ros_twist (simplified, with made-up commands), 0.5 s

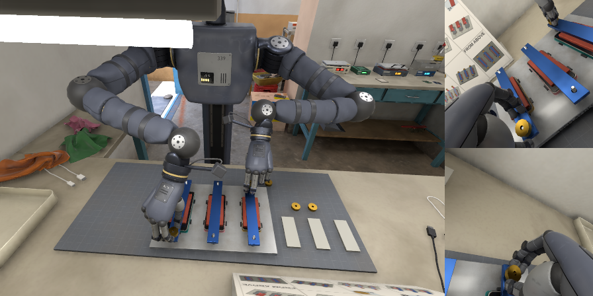R 616 -70 62, 0 0 -100, 91 -41 0, 15, tips 18 30 124, 25 61 126, 8 59 124, -10 43 56, -22 42 51. L 443 133 62, 0 0 -100, -99 10 0, 40, tips 15 -19 124, 23 -74 125, 6 -74 125, -10 -40 66, -22 -39 59. Base. Camera 899 58 533, -80 -2 -60, -4 100 2

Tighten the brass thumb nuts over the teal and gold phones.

right_twist: {linear: {x: 0.001, y: 0.001, z: 0.000}, angular: {x: 0.00, y: 0.00, z: 0.32}}
right_gripper: {position: 0.015}
right_thumb: {thumb_x: -0.013, thumb_y: -0.079, thumb_z: 0.037}
right_index: {index_x: 0.010, index_y: 0.045, index_z: 0.019}
right_middle: {middle_x: 0.004, middle_y: 0.033, middle_z: 0.017}
right_ring: {ring_x: 0.000, ring_y: 0.000, ring_z: 0.000}
right_little: {little_x: 0.000, little_y: 0.000, little_z: 0.000}
left_twist: {linear: {x: -0.003, y: 0.000, z: 0.003}, angular: {x: 0.00, y: 0.00, z: -0.05}}
left_gripper: {position: 0.030}
left_thumb: {thumb_x: 0.000, thumb_y: -0.009, thumb_z: 0.000}
left_index: {index_x: 0.000, index_y: 0.008, index_z: 0.000}
left_middle: {middle_x: 0.000, middle_y: 0.008, middle_z: 0.000}
left_ring: {ring_x: 0.000, ring_y: 0.000, ring_z: 0.000}
left_little: {little_x: 0.000, little_y: 0.000, little_z: 0.000}
cmd_vel: {linear: {x: 0.000, y: 0.000}, angular: {z: 0.000}}
